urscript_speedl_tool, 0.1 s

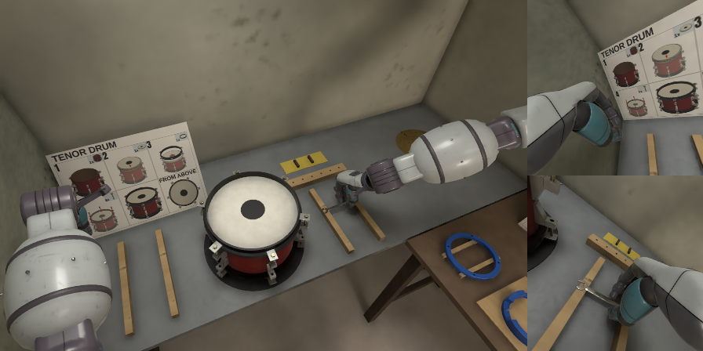R 287 842 625, 7 100 -6, -36 8 93, 15, tips 21 41 153, 30 76 155, 5 76 155. L -491 696 427, 0 100 0, 76 0 -65, 6, tips 21 -45 154, 30 -71 155, 6 -72 154. Base. Camera 877, 0 75 66, 100 0 0

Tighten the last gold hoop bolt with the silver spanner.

speedl(in_tool([0.000, 0.000, 0.000, 0.00, 0.00, 0.00]), a=5) # right
rq_move(223) # right
set_thumb([0.000, 0.000, 0.000]) # right
set_index([0.000, 0.000, 0.000]) # right
set_middle([0.000, 0.000, 0.000]) # right
speedl(in_tool([0.000, 0.000, 0.000, 0.00, 0.00, 0.00]), a=5) # left
rq_move(241) # left
set_thumb([0.000, 0.000, 0.000]) # left
set_index([0.000, 0.000, 0.000]) # left
set_middle([0.000, 0.000, 0.000]) # left
set_base([0.000, 0.000, 0.00])
